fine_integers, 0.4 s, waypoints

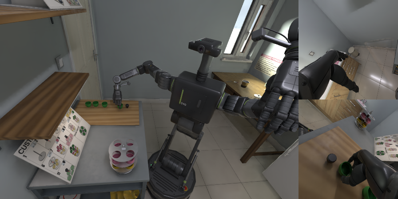R 121 -575 41, 0 -1 -100, 71 71 0, 30, tips 15 15 124, 15 77 126, 6 43 74, -10 40 66, -21 39 59. L 418 244 580, 0 0 -100, -100 0 0, 96, tips 15 12 123, 21 -106 124, 4 -106 125, -13 -107 122, -28 -104 102. Base. Camera 823 132 783, -72 -42 -56, -55 83 9
12101,-57500,4141,11978,28997,-85,3024,1518,1476,12433,1514,7663,12555,634,4338,7382,-971,4014,6631,-2121,3911,5949,41835,24356,58029,-22152,22199,-5,9600,1504,1199,12309,2110,-10567,12423,397,-10621,12530,-1255,-10690,12154,-2814,-10439,10221,0,0,0

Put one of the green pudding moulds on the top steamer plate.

11957,-57410,4117,11980,29000,-83,1319,1531,2682,12236,1614,6499,12359,635,4346,6857,-967,4011,6101,-2020,4016,5429,41827,24323,58034,-22153,22202,4,9600,1503,1197,12309,2110,-10565,12424,397,-10619,12530,-1255,-10690,12154,-2814,-10438,10221,20,8,1
